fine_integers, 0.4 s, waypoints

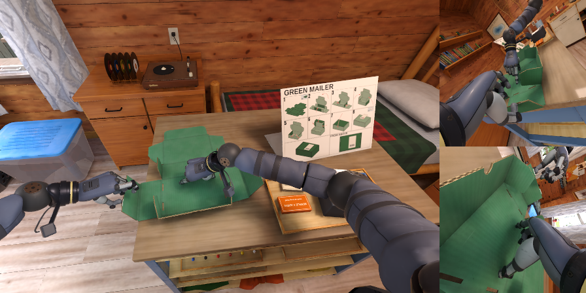R 561 -28 11, 39 -2 -92, 3 100 -1, 75, tips 13 -14 121, 15 109 122, 6 44 74, -10 41 66, -21 39 59. L 496 193 74, 12 -43 -90, -22 87 -44, 23, tips 16 -23 104, 16 -78 108, 6 -44 74, -10 -40 66, -21 -39 59. Base. Head -12 46. Camera 121 -18 633, 68 -15 -72, -22 -98 0
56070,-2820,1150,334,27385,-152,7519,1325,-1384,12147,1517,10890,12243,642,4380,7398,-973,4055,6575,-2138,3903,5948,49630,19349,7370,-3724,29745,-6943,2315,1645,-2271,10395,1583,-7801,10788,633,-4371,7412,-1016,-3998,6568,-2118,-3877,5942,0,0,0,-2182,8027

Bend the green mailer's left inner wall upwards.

56037,-2878,-959,225,27609,-431,6019,1882,-750,12296,2220,10758,12214,569,4394,7410,-978,4053,6583,-2067,3919,5984,50033,17728,7420,-3765,29385,-8178,3005,1519,-1465,10657,1634,-7819,10757,658,-4347,7404,-1033,-4057,6476,-2095,-3904,5882,0,0,0,-2188,8026
